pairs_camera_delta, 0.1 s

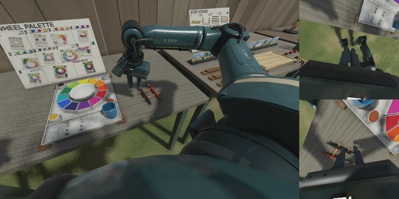R -65 -59 482, -7 61 79, -96 -26 11, 26. L -392 145 218, 27 59 76, 88 -47 5, 9. Base. Head -39 46. Camera 390, 0 -70 -72

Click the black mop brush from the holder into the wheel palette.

R: position x=+6 y=+0 z=+8 rotation rx=-1.0 ry=-5.2 rz=-8.2 | L: position x=+0 y=+0 z=+0 grip=+1 | head pan=+0.1 tilt=+0.0
